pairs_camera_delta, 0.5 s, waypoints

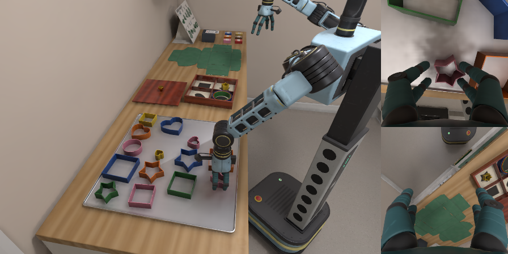R 416 -559 1374, 1 78 63, -78 40 -49, 112, tips 19 -66 131, 19 66 131, -19 66 131, -19 -66 131. L 106 194 881, 1 78 63, 6 -63 78, 53, tips 18 34 131, 19 -35 131, -19 -34 131, -19 34 131. Base. Camera 1589, 0 -78 -63

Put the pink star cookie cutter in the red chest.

R: position x=+0 y=+0 z=+0 | L: position x=+0 y=+1 z=+1 rotation rx=+0.0 ry=-0.5 rz=-0.2 grip=-10 thumb thumb_x=+0 thumb_y=-5 thumb_z=+0 index index_x=+0 index_y=+5 index_z=+0 middle middle_x=+0 middle_y=+5 middle_z=+0 ring ring_x=+0 ring_y=-5 ring_z=+0 | base forward=+0 left=+0 turn_left=+0.0
